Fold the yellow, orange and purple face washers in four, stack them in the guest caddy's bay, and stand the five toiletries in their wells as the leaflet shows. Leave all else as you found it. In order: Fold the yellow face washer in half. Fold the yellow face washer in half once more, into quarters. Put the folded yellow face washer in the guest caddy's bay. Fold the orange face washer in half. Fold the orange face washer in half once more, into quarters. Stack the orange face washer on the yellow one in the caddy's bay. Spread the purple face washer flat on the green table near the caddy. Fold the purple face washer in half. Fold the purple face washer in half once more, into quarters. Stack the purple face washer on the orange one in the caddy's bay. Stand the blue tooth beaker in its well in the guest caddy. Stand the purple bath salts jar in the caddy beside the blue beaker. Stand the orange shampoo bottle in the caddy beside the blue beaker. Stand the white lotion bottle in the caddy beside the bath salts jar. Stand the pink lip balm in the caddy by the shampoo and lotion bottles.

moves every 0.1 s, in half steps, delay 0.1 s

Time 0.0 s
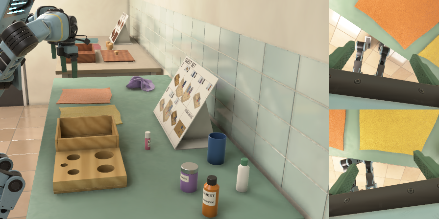C519 R394599654500600499559500419110e372549581 L364596722500600500559499419110e312559776

hold
R500496500 L500496500
R500486500e496484499 L498486499e507504501
R498472499e493468499 L498472499e510500500
R498462499e490456500 L500462500e508488496
R500456500e489452501 L500454500501500498500e505480494
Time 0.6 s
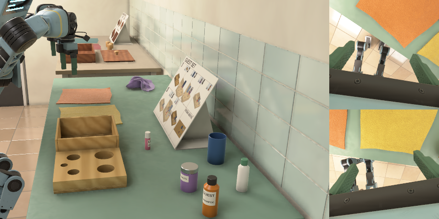C519 R394594654500600500559500419110e371545580 L364592722500600500559499419110e313559776

R500452500501500498500e490452503 L500450500e503476492
R500454500e492454501 L500454500e503472492
R500456500e494456501 L500458500e502470494
R500458500e496456502 L500460500e499468494
R500460500e496456502 L500460500e499468494
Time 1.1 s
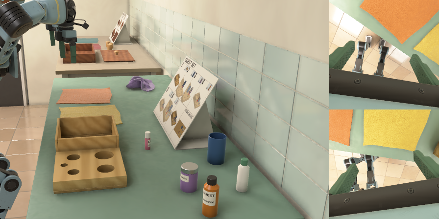C519 R394581654501600500559500419110e369532581 L364579722501600500559499419110e313552775

R500460500e493454502 L501458498e499466494
R500460500e493456502 L501460498e499466494
R500458500e496458502 L500460500e499468494
R500456500e496456502 L499458502e499466494
R500458500e494454501 L500458500e497464495
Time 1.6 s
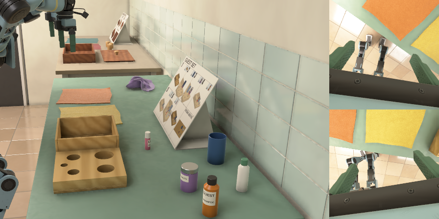C519 R394570654501600500559500419110e367520581 L364567722501600500559500419110e313543773

R500460500e494454501 L500460500e497464495
R500460500e496454502 L500460500e497466495
R500464500e496454502 L500462500e498468493
R502472501e498454503 L500472500e498472496
R502484501499500502500e502466504 L502486501499500502500e498484499
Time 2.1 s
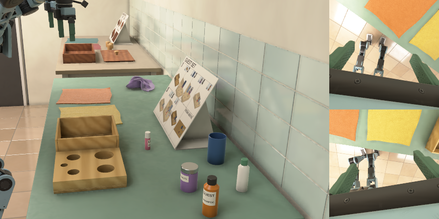C519 R394559654500600500559500419110e366507582 L363556722501600500559499419110e312533771

R502496501 Le500496500
L502502501
hold
hold
hold
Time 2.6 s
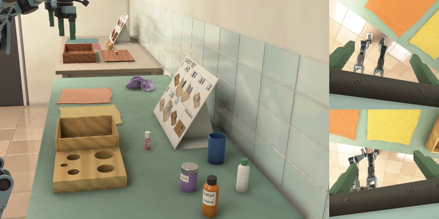C519 R394558654500600499559500419110e366503582 L364556722500600499559499419110e312531771

B500500499
B501500492
B504501480
B506502467
B508502455
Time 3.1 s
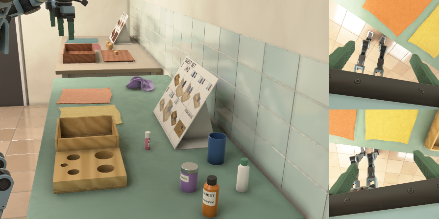C519 R394558650500600500556500417110e364503580 L366555719500600500555499417110e316531771

B510502445
B512502436
B512503430
B513503426
B513503426
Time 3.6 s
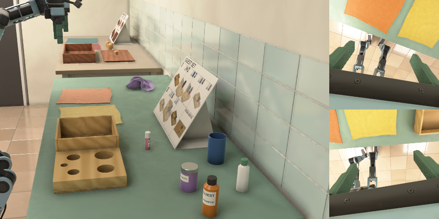C519 R391558626500600500535500406110e347503566 L380555700500600499535499406110e341531762

B513502427
B512502431
B511502437
B510502446
B508502455
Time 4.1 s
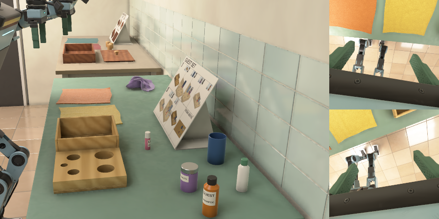C519 R381558601500600500509500400110e322503554 L390555675500600500509500400110e369531745

B506502467
L500500500 B504501480
hold
hold
hold
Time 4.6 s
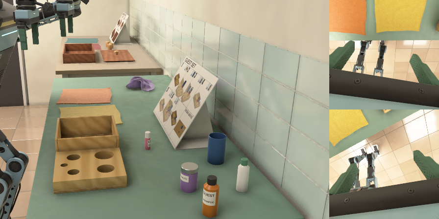C519 R376558593500600500501500400110e311503551 L392555666500600499500499400110e378531736

hold
hold
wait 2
R498504496
R493508489502496501500
R487512484504494501500
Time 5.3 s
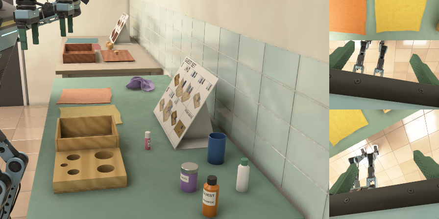C519 R376558593499600500501500400110e312503551 L391555666500600499500499400110e378531736

R482518481504492501500
R480526477504490501500e487546464
R477530477506488502500e488558460
R476536479506486502500e485564460
R474542482507484501500
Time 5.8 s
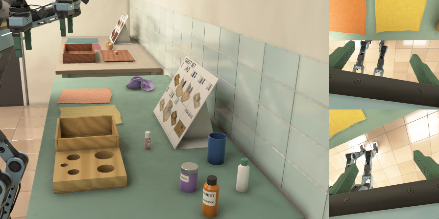C519 R371564588498600504509505401110e308514542 L391555666500600499500499400110e378531736

R473546486510480500500
R473548492510478500500
R477550500508476499500
R479550507508476496500
R482548514509474495500
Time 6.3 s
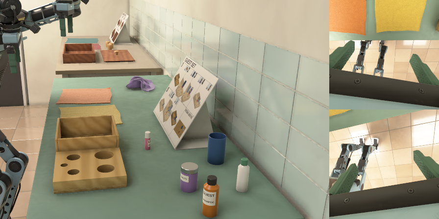C519 R364577585497599513528513405110e305536533 L391555666500600499500499400110e378531736

R484544520509474495500
R486540524509474495500
R489536527509476492500e515586504
R493530528507478491500e515576507
R495524526506480492500e515562510
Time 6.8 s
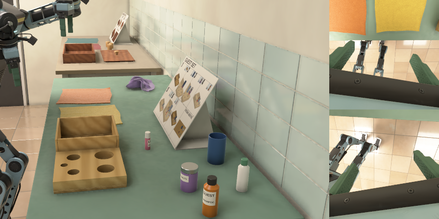C519 R360588591500598521551518416110e307562531 L392555666500600499500499400110e378531736

R496520525505482494500e515552510
R495516522504486495500e514542511
R496510518504490495500e511530509
R500506510502494497500e506518505
Re503508502
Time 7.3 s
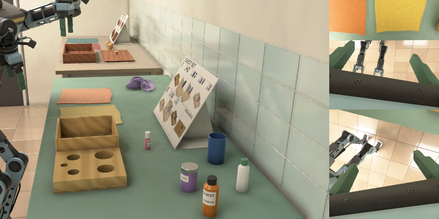C519 R359593597502597526565518426110e311576533 L392555666500600499500499400110e378531736

R500498500
hold
hold
R511500506498492499493 L503508502500490500493e497492510
R522502507497488498487e515458494 L508518506500480500487e495484516
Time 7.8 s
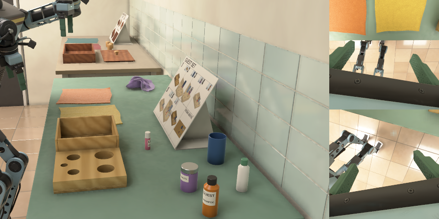C519 R359594598502597526565518427110e311577533 L391555666500600499500499400110e378531736

R532504508497484498500e535486505 L511526512500472500500e495478522
R537506511496480499500e559528522 L513530513500466500500e490476525
R544506515494476498493e569534529 L513534513500460500493e489478524
R555508518492470497500e575524534 L518542516500450500500e494492523
R564508522491464495493e578512534 L521550519500442500493
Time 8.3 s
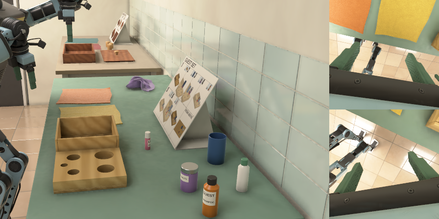C519 R368595600500597522577514438090e323577536 L394563669500600500528500404090e376526741

R568508523491462495500e574500533 L524554521500438500500
R568508523492462494494e567492535 L524554521500438500494
R568508523492462494500e561486533 L521554522500438500500
R569508522491464495493e556478532 L519554521498438499493
R569510522491464495500e554474532 L522554520498438499500
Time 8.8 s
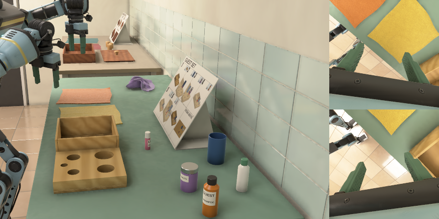C519 R386597606497599514595507469077e343577546 L400577674500600500576500435077e378530747

R569508522492462494493e550472534 L522554520500438500493
R569510522492462494500e547468534 L522556520500438500500
R569508522492462494497e544462535 L522552520500438500497
R568508521492464494500e541462535 L519554521500440500500
R564506520494468495500e537472537 L521548519501444498500
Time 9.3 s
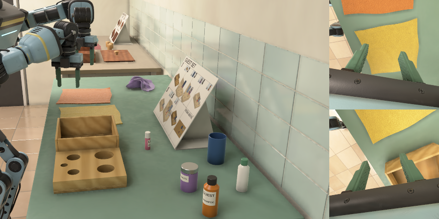C519 R406600612497600504600502504060e357568555 L407592680500600500599500490060e379535751

R547506514495476496500e526484528 L514534514500458500500
R530504511497484498500e517496521 L508522509500474500500
R513502506500492497500 L505512504500486500500
hold
hold
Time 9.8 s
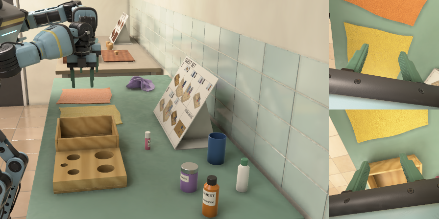C519 R417601615500600500597500524060e364564562 L410601683500600500597500524060e379539753

R500502500500500500500
R502502501500500500496 L502500501500502500496
R511510506 L509510502
R524522511500500500497 L518522504500500500497
R542542521 L532540505
